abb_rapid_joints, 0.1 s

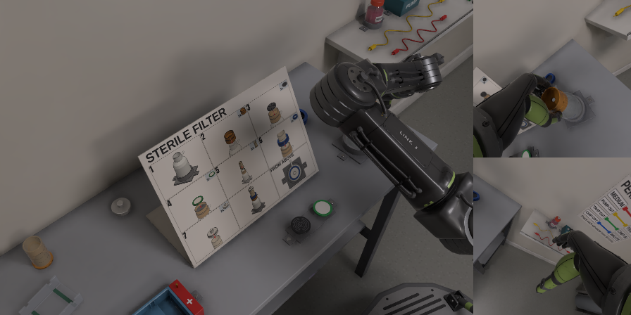R joints 104 51 -67 94 -97 91 -152, 520 -245 1112, 0 1 -100, 97 25 0, 96, tips 15 -12 123, 21 106 124, 4 106 125, -13 107 122, -28 104 102. L joints 123 30 -119 118 73 -77 110, 473 122 936, 1 0 -100, -93 -36 -1, 47, tips 15 -20 124, 21 -83 126, 4 -81 125, -12 -76 122, -27 -78 109. Torso joints 330. Base. Camera -212 759 1792, 60 -24 -76, -38 -93 0
T_ROB_R: MoveAbsJ [103.6,51.5,-66.6,94.3,-96.5,90.5,-151.9], vmax, fine, tool0;
T_ROB_R: g_MoveTo 96.0;
T_ROB_R: Set_thumb [15.0,-12.0,123.1];
T_ROB_R: Set_index [21.1,105.7,124.2];
T_ROB_R: Set_middle [4.0,106.2,125.3];
T_ROB_R: Set_ring [-12.5,106.7,121.6];
T_ROB_R: Set_little [-28.2,104.4,102.2];
T_ROB_L: MoveAbsJ [122.6,29.7,-119.0,117.5,72.9,-77.4,109.6], vmax, fine, tool0;
T_ROB_L: g_MoveTo 47.0;
T_ROB_L: Set_thumb [15.5,-19.9,124.0];
T_ROB_L: Set_index [20.9,-83.2,125.7];
T_ROB_L: Set_middle [3.8,-80.6,125.1];
T_ROB_L: Set_ring [-12.2,-76.4,121.5];
T_ROB_L: Set_little [-27.5,-77.8,109.4];
Set_torso [330.3];
Set_base [0.0,0.0,0.0];

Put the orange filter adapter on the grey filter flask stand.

T_ROB_R: MoveAbsJ [103.6,51.5,-66.6,94.4,-96.5,90.6,-151.9], vmax, fine, tool0;
T_ROB_L: MoveAbsJ [122.5,39.2,-119.8,120.9,69.0,-62.1,84.5], vmax, fine, tool0;
T_ROB_L: g_MoveTo 32.3;
T_ROB_L: Set_thumb [15.2,-37.2,120.3];
T_ROB_L: Set_index [20.4,-68.8,124.5];
T_ROB_L: Set_middle [4.3,-74.5,124.3];
T_ROB_L: Set_ring [-12.2,-77.1,121.5];
T_ROB_L: Set_little [-27.4,-77.7,109.4];
Set_base [-0.1,0.0,0.0];
